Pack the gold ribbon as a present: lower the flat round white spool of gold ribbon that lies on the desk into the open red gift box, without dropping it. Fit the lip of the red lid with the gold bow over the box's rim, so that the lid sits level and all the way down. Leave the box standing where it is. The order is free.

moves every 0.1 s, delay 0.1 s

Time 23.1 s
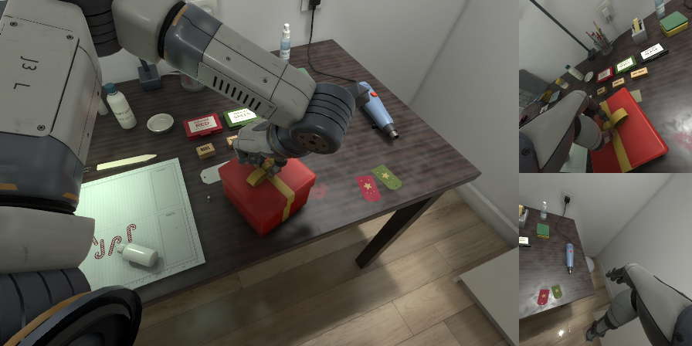C552 R587531322502600498538501592096t515488623i521606624m504606625r487607622l472604602e602521244 L504595328502600501563499422005t515469624i516443625m506455563r490457556l478458551e459522318

L500503499
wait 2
Lt501493498i501506498
Lt500501500i500501500
Lt500502500i500498500
Lt500504500i499496500
Lt500510500i499487500m500500502r500501502l500501501
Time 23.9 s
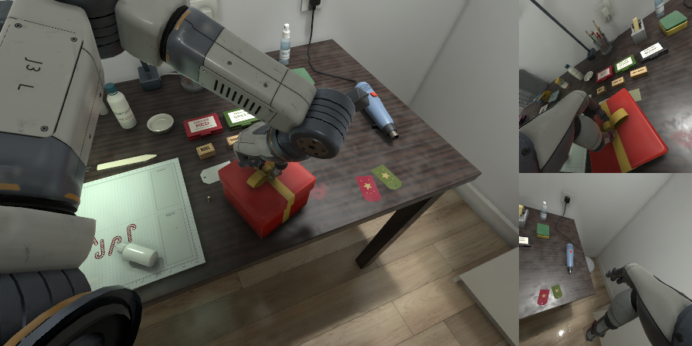C552 R587531322502600498538501592096t515488623i521606624m504606625r487607622l472604602e602521244 L504595328502600502563500422007t515470624i516442625m506455563r490457556l478458551e459523319

Li499486500m500502506r501503503l501503503
Lt500504500i500491500m500501504r500502506l501502505
Lm500501507r500501504
L500493500m500500506
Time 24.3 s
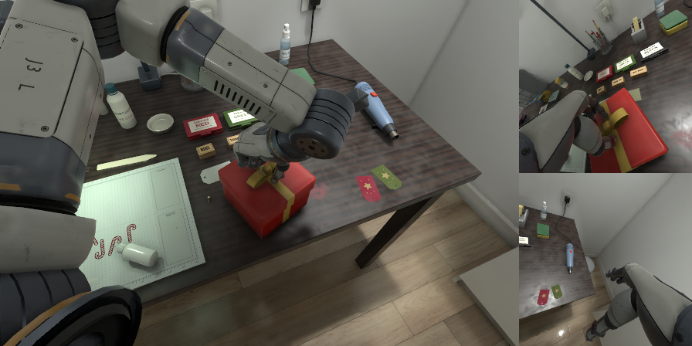C552 R587531322502600498538501592096t515488623i521606624m504606625r487607622l472604602e602521244 L504596328502600501563500422022t515479624i515428625m506456567r490460559l478461554e459523319

L500482499m500500506r500500502l500499503
L495470501m500500502r500500502
L487460505m500500501r500500502l500500502e478479490
L478458509r500500502l500500501e469474484
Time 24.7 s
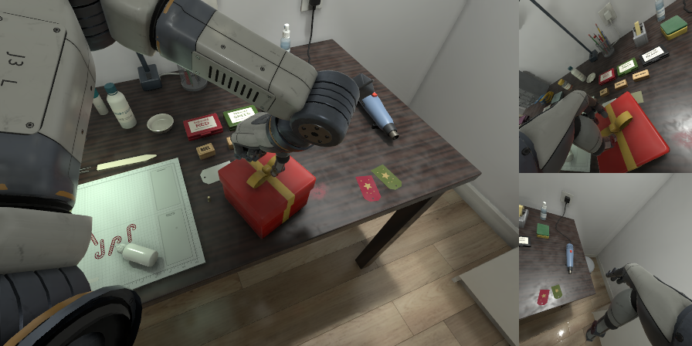C552 R587531322502600498538501592096t515488623i521606624m504606625r487607622l472604602e602521244 L503588328502600502563500422021t515478624i515428625m506457574r490460563l478460558e457519317

L469461512r500500502e462477481
L468469513r500500502l501500501e463487484
L476478511e473496489
L486487507
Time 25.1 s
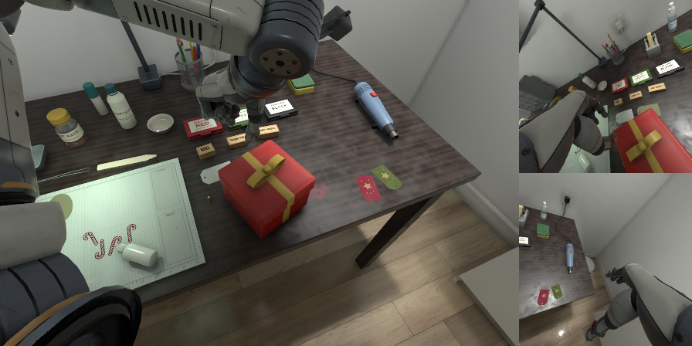C552 R587531322502600499538501593096t515488623i521606624m504606625r487607622l472604602e602522244 L491572333503600501563499422021t515478624i515428625m507457574r490460565l478460559e441511310

L494494503
L498499501
hold
hold
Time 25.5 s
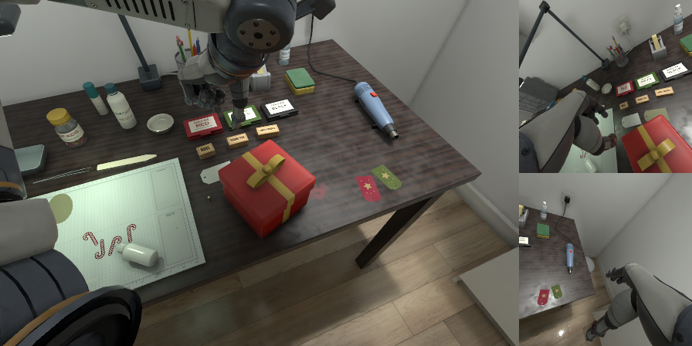C552 R587531322502600498538501592096t515488623i521606624m504606625r487607622l472604602e602522244 L487568334503600501563499422021t515478624i515428625m507457574r490460566l479460559e437511308

hold
hold
hold
hold
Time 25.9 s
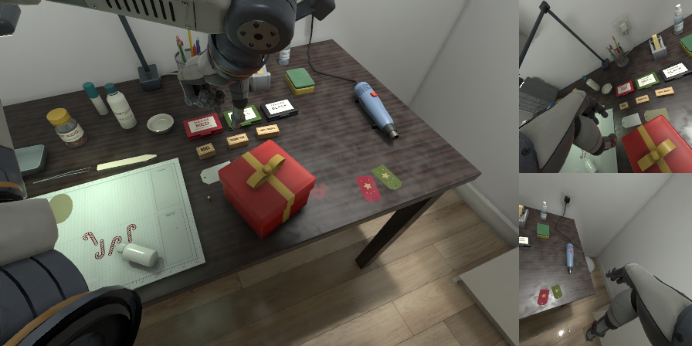C552 R587531322502600498538501592096t515488623i521606624m504606625r487607622l472604602e602522244 L487568335502600501563500422021t515478624i515428625m507457574r490460566l479460559e437511308

hold
hold
hold
hold
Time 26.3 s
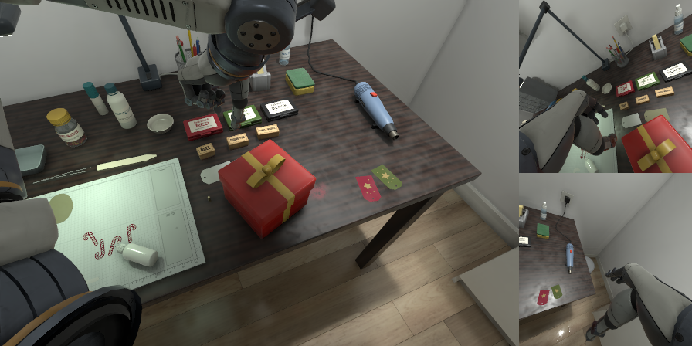C552 R587531322502600498538501592096t515488623i521606624m504606625r487607622l472604602e602522244 L487568334502600501563500422021t515478624i515428625m507457574r490460566l479460559e437511308

done
